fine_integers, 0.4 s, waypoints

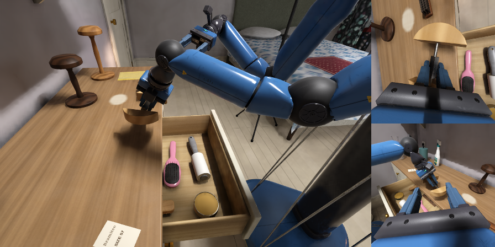R 502 -335 387, 68 68 -27, 73 -63 25, 62. L 660 -195 245, 39 -39 -84, -83 25 -50, 21. Camera 587 328 560, -9 -78 -61, -99 11 1
50239,-33494,38726,-19720,-11431,-16762,6200,66004,-19484,24465,-16627,23987,-8550,2116

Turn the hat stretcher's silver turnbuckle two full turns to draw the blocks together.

51249,-21341,35000,-19614,-8791,-17017,6200,66772,-10374,25787,-12784,22983,-13525,993
